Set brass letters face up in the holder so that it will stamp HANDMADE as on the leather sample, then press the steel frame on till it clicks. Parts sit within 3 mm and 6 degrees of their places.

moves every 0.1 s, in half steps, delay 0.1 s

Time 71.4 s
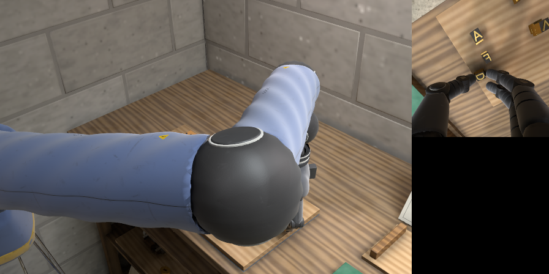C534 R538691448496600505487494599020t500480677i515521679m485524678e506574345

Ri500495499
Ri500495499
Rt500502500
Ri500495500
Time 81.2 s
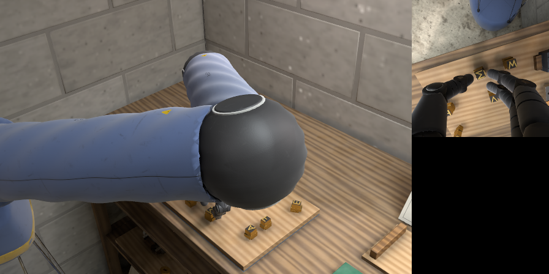C534 R496689459495600504466494594027t500474677i515524678m485524678e509570352

R496508501
hold
hold
R498498501
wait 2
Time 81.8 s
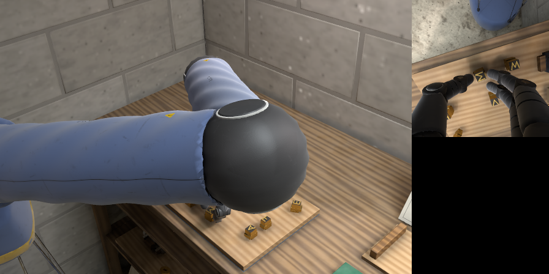C534 R496691458495600504466494594027t500474677i515524678m485524678e509571353

hold
Rt500505500i500497501
hold
Rt500505500i500496500
Rt500504500i500495500
Rt500503500i500495499
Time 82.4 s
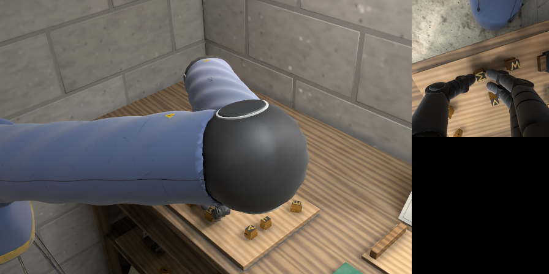C534 R496691458495600504466494594021t500479677i515521679m485524678e509571353

Rt500503500i500495499
Rt500503500i500494499
Rt500504499
Rt500505499
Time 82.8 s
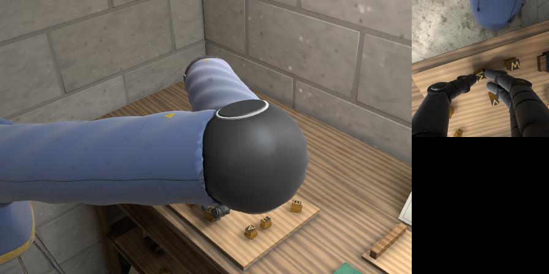C534 R496691458495600504466494594017t500481677i515518679m485524678e509571353

Rt500505498i500493498
Rt500506497i500492497
hold
R496496501
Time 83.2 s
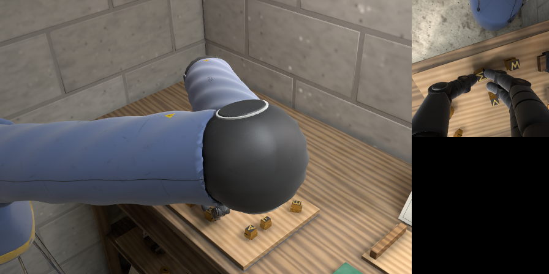C534 R496691458495600504466494594016t500482677i515517679m485524678e509571353

R496486501e496494493
R497472503e493486492
R496452506500498500500e489476491
R491438511500492500500e489468497
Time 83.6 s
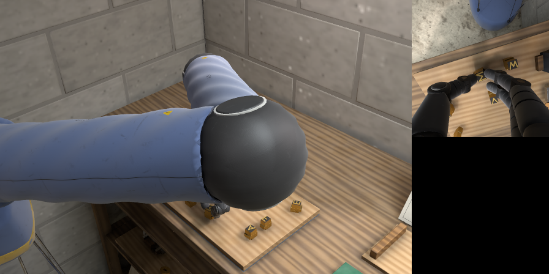C534 R496688459495600504466494594016t500482676i515517679m485524678e509569352

R478450530500478500500e500470525
R460474553498462501500e516474562
R444492579498442501500e528476598
R430494596500430500500e528472624
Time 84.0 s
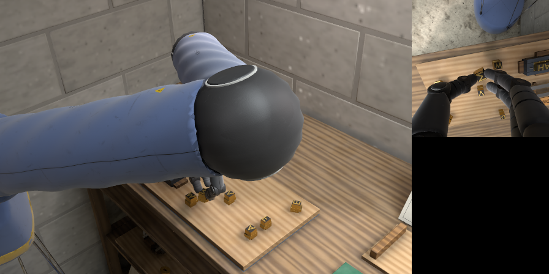C534 R491679465494600504452494587016t500482676i515517679m485524678e509562359

R424496603500424500500e525474635
R424496603501422502500e517478637
R423498601501422502500e510482640
R422498603503422501500e500484643
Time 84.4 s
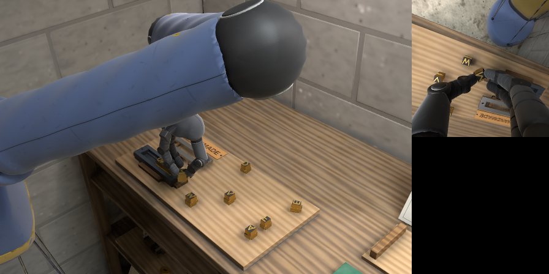C534 R476679486493600499413495549016t500482676i515517679m485524678e514555390

R423498601502426499500e491484642
R428498595500430500500e486486633
R442502575501444502500e485494604
R460510553503462501500
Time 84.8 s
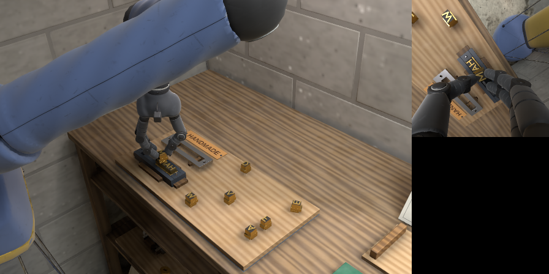C534 R459679510495600495401494489016t500482676i515517679m485524678e511550428

R479510526503480501500
R492508509502492499500
R498504501
R498502501
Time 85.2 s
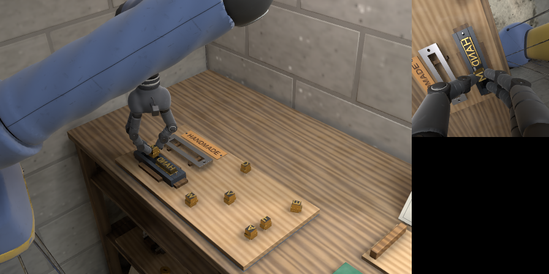C534 R456681515495600495403494475016t500482676i515517679m485524678e510551433

hold
hold
hold
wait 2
R497498499
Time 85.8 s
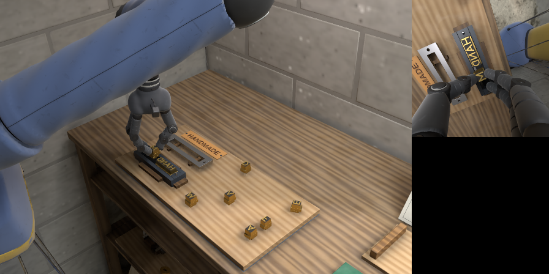C534 R456682515495600496403494475016t500482676i515517679m485524678e511552434

hold
hold
hold
R504506499496504506500
R508514499492508509500
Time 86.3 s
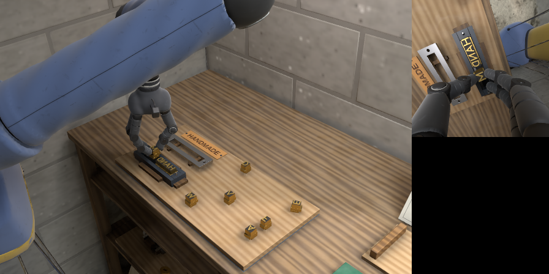C534 R456682514495600495403494476016t500482676i515517679m485524678e511552433

R508514498494508506500
R503510497
R499504496
R494500496
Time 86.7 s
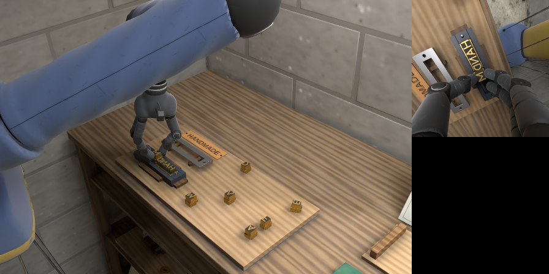C534 R457686514490599492403489480016t500482676i515517679m485524678e512555433

R494500496
R497502497
R497506499t500500501i500496499
R498506501t500499501i500494498
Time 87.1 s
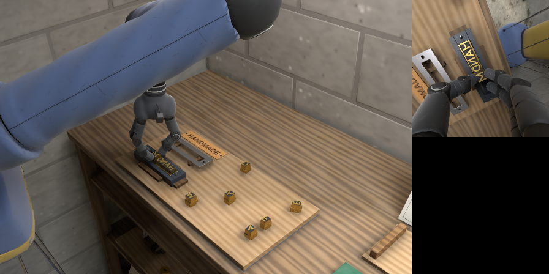C534 R457686513491599492403489480016t500482676i515517679m485524678e513556432

R499506503t500499501i500492497
R501506504t500501500
Rt500502500
Rt500501500
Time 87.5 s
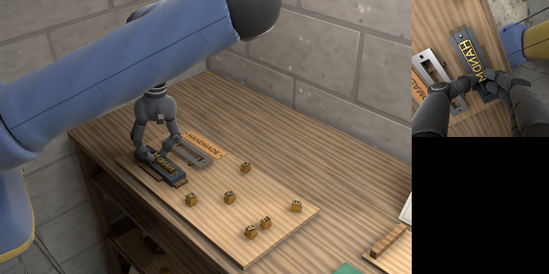C534 R457687513491599492403489480016t500482677i515517679m485524678e513557433

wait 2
Ri500496499
R499500503i500499500
R498498501t500498500i500501500m500502500
R498492501t500496500i500502499m500503500
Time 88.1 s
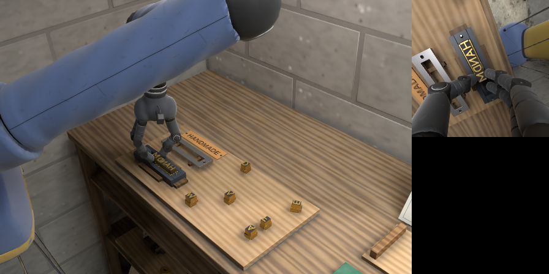C534 R457687513491599492403490480017t500482677i515518679m485524678e513557433

R500478500t500495500i500503499m500505500e496484489
R503464495500504500500t500494500i500506499e494476477
R513470477502520499500m500501500e504488448
R530482457502538499500i500503500m500497500
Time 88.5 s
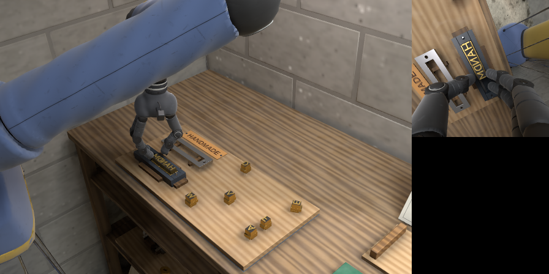C534 R458683513491599492402489481026t500477677i515522678m485529678e512554431

R554492432502558499500m500495500
R569496415501574497500
R572498405501580497500e508526342
R570498406501582497500e497524343
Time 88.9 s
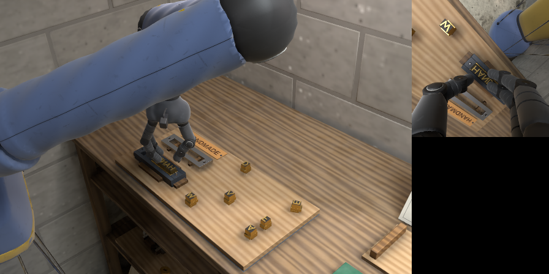C534 R469681499490599498403490521028t500475677i515525678m485525678e516557406

R572498405501582496500i500499500e489524348
R576498404501584496500e480530353
R577498401501586496500e472532356
R577498399498586494500e468530368
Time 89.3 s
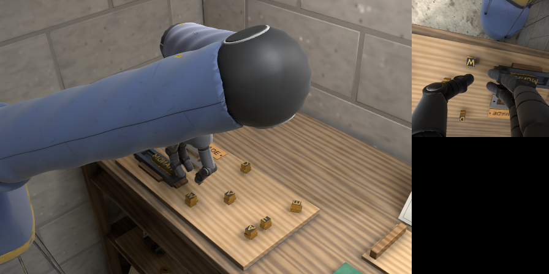C534 R487681476493600506440491579027t500475677i515524678m485524678e511564365

R573498403498584494500e463528380
R572500403496584495500e462530390
R571498408496582495500e462526409
R563500416494574496500e468522428
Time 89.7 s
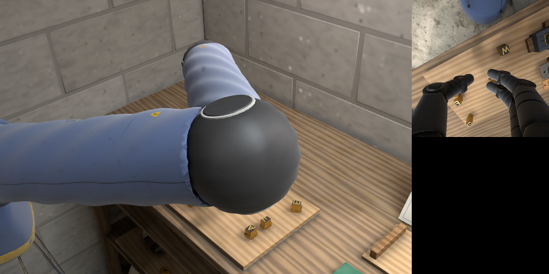C534 R504682454500600508499492600027t500475677i515524678m485524678e503569341

R548506440497554497500
R531512465497534497500
R513514483497516497500
R503510497
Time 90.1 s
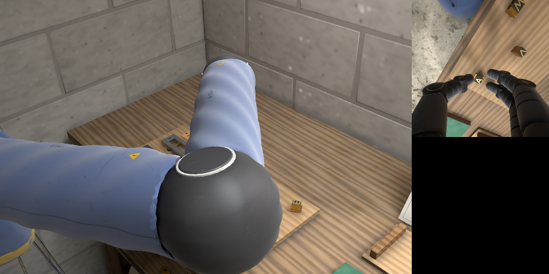C534 R513683443504600506533493594027t500475677i515524678m485524678e500573334

R498504501
R498500501
hold
hold
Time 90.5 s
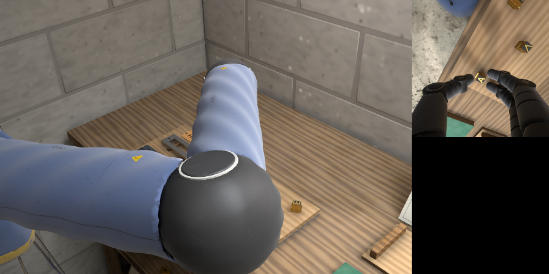C534 R514685442505600505535494594027t500475677i515524678m485524678e500574334

hold
hold
R497496503
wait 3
R499504503
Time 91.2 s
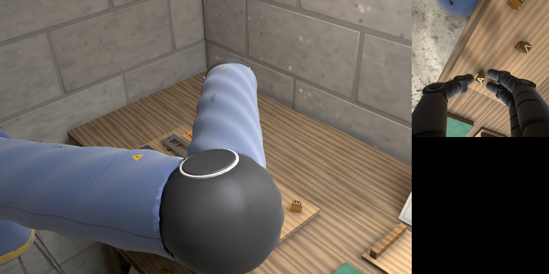C534 R514685442505600505535494594027t500475677i515524678m485524678e500574334

R499512504
R499518504
R499518503
R498514501
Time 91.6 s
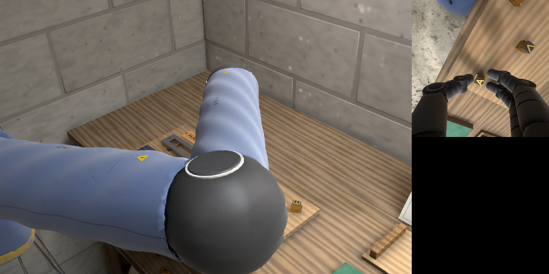C534 R514689443505600505535494594027t500475677i515524678m485524678e502575336

R498508501
hold
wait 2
Rt500505501i500504500m500497501
hold
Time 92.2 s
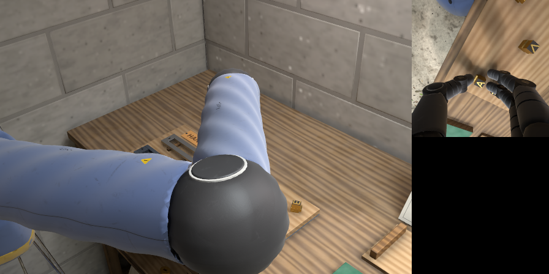C534 R514691443505600505535494594027t500475677i515524678m485524678e502576336

Rt500506500i500504500m500497501
Rt500504499i500504500m500496500
Ri500504500m500495500
Ri500505500m500495500
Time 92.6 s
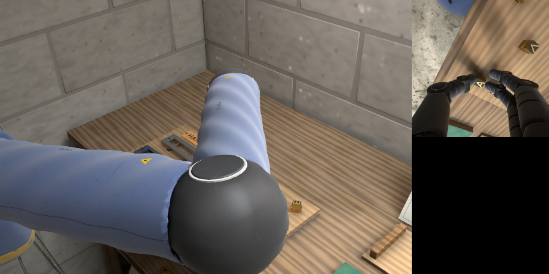C534 R515691443505600505535494594021t500481677i515528678m485521679e502576335

Ri500505500m500494499
Rt500502500i500505500m500493498
Rt500503499i500505499m500492497
Rt500504499i500504500
